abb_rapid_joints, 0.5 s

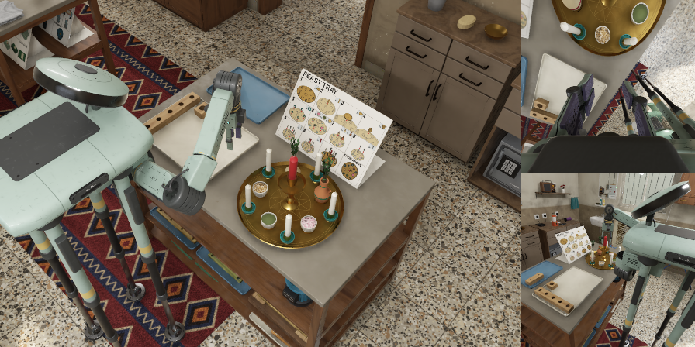R joints 103 111 -52 114 -53 113 -94, 486 -210 1102, 1 -1 -100, -87 -49 0, 47. Torso joints 621. Base. Camera -315 -1086 2377, 46 43 -78, 69 -73 1
MoveAbsJ [102.7,111.0,-51.5,113.7,-53.2,112.5,-93.6], vmax, fine, tool0;
g_MoveTo 47.5;
Set_torso [620.6];
Set_base [0.0,0.0,0.0];

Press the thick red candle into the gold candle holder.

MoveAbsJ [103.4,110.9,-46.0,120.7,-46.4,111.8,-84.8], vmax, fine, tool0;
Set_base [0.0,-0.2,0.0];
